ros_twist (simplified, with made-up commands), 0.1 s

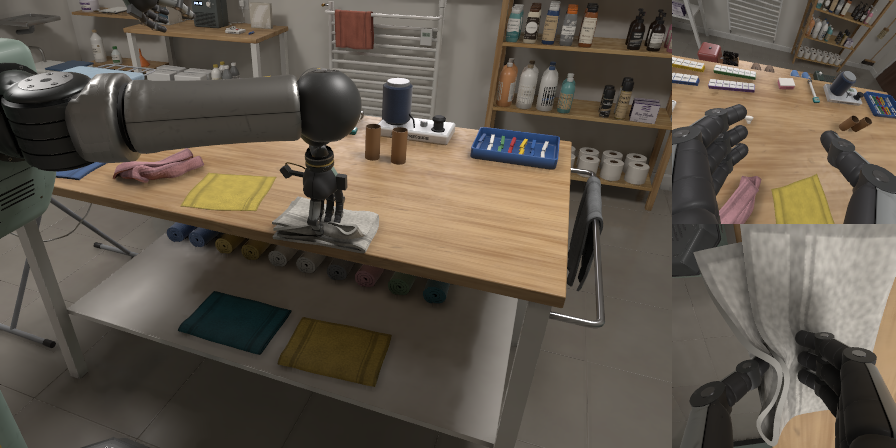R 513 -417 873, 8 0 -100, 100 1 8, 27, tips 0 -23 145, 23 20 147, 0 22 146, -23 21 147. L 737 77 1246, 81 -20 -55, -10 -97 20, 76, tips 0 48 145, 23 -46 147, 0 -46 147, -23 -46 147. Camera -398 -818 1466, 80 32 -51, 37 -93 -1

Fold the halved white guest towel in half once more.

right_twist: {linear: {x: -0.009, y: 0.001, z: -0.004}, angular: {x: 0.00, y: 0.03, z: 0.00}}
right_gripper: {position: 0.019}
right_thumb: {thumb_x: 0.000, thumb_y: 0.011, thumb_z: 0.000}
right_index: {index_x: 0.000, index_y: 0.000, index_z: 0.000}
right_middle: {middle_x: 0.000, middle_y: -0.011, middle_z: 0.010}
right_ring: {ring_x: 0.000, ring_y: -0.012, ring_z: 0.000}
left_twist: {linear: {x: 0.000, y: 0.000, z: 0.000}, angular: {x: 0.00, y: 0.00, z: 0.00}}
left_gripper: {position: 0.076}
left_thumb: {thumb_x: 0.000, thumb_y: 0.000, thumb_z: 0.000}
left_index: {index_x: 0.000, index_y: 0.000, index_z: 0.000}
left_middle: {middle_x: 0.000, middle_y: 0.000, middle_z: 0.000}
left_ring: {ring_x: 0.000, ring_y: 0.000, ring_z: 0.000}
